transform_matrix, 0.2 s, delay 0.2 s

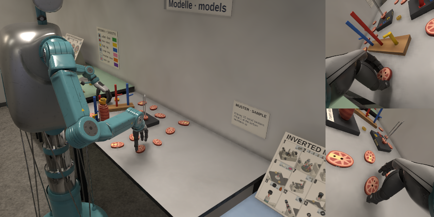R 357 -230 38, 0 0 -100, 73 68 0, 80, tips 15 -1 125, 22 94 126, 4 94 126. L 400 415 20, 1 -1 -100, -71 71 -2, 38, tips 15 -16 124, 21 -68 125, 4 -69 126. Base. Camera -146 -1298 750, 46 79 -41, 86 -51 0
right matrix: -0.683 0.730 -0.002 0.357 0.730 0.683 0.001 -0.230 0.002 -0.001 -1.000 0.038; gripper: 0.080; thumb: 0.015 -0.001 0.125; index: 0.022 0.094 0.126; middle: 0.004 0.094 0.126
left matrix: -0.707 -0.707 0.014 0.400 -0.707 0.707 -0.011 0.415 -0.003 -0.018 -1.000 0.020; gripper: 0.038; thumb: 0.015 -0.016 0.124; index: 0.021 -0.068 0.125; middle: 0.004 -0.069 0.126
base: 0.000 0.000 0.000

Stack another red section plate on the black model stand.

right gripper: 0.079; thumb: 0.015 0.000 0.125
left matrix: -0.795 -0.607 0.014 0.400 -0.607 0.794 -0.011 0.416 -0.005 -0.017 -1.000 0.021; gripper: 0.023; thumb: 0.016 -0.026 0.123; index: 0.021 -0.062 0.124; middle: 0.004 -0.067 0.125
